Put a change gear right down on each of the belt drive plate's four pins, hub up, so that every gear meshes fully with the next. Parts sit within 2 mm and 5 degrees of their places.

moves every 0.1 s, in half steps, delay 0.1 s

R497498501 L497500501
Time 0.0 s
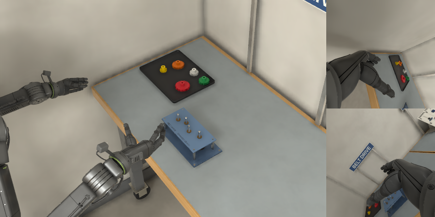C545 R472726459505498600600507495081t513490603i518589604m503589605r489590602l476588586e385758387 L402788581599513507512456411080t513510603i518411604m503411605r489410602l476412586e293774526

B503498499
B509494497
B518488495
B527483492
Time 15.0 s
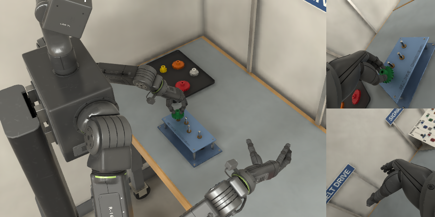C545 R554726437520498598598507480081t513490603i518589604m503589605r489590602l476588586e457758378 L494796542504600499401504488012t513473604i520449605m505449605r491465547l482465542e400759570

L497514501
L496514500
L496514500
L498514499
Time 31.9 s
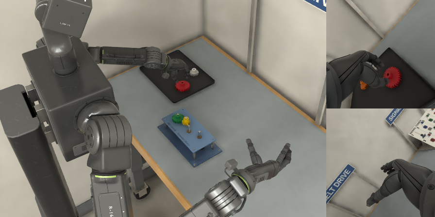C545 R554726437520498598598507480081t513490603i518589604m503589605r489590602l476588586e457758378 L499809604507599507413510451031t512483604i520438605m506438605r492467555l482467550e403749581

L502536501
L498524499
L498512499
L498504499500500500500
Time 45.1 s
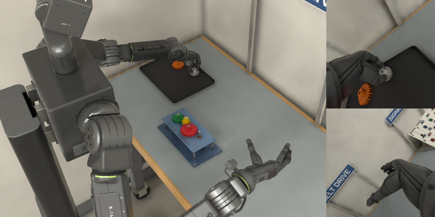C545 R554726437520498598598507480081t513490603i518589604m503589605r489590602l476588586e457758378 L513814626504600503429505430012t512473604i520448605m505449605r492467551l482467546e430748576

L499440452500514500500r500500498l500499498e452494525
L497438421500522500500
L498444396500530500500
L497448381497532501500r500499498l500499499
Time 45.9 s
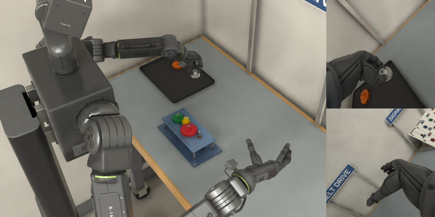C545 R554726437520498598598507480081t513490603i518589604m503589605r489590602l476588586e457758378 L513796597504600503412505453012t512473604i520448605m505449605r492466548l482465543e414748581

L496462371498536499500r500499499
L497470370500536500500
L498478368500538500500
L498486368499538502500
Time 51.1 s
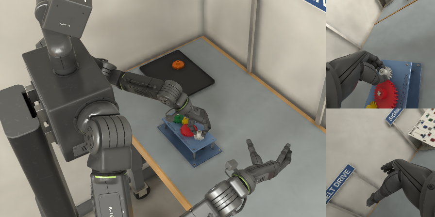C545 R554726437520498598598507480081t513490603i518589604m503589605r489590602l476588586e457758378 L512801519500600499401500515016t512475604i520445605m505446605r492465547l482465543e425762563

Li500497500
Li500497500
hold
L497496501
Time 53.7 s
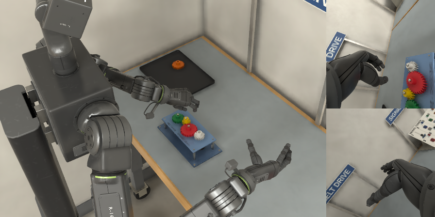C545 R554726437520498598598507480081t513490603i518589604m503589605r489590602l476588586e457758378 L505777526534587536406529521022t512478604i520443605m505443605r492466555l482467550e416760569

done
